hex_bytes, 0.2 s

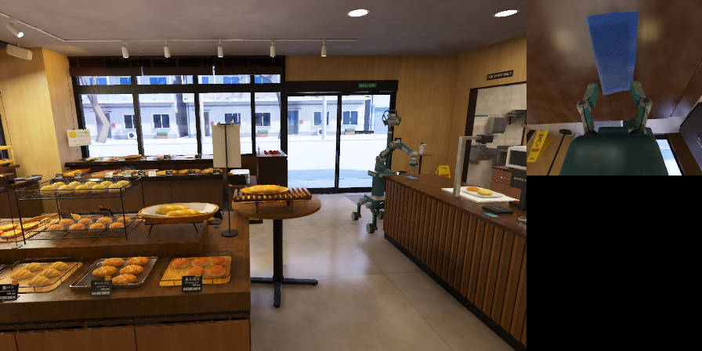R 1806 653 3402, 0 100 -1, -100 0 -2, 46. Base. Camera 1606, 0 20 98, 100 2 0

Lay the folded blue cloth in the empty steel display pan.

8338099D57FB7F67B4592800800800
